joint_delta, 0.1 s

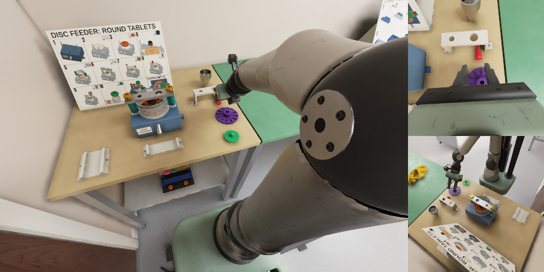R joints 12 -7 -6 129 30 25 -44, 478 -93 76, 61 3 -79, 4 -100 -1, 39. Torso joints 331. Base. Camera 4 128 485, 59 -18 -79, -29 -96 0

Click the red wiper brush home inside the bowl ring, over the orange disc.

R495513485503530487453500 B500500500
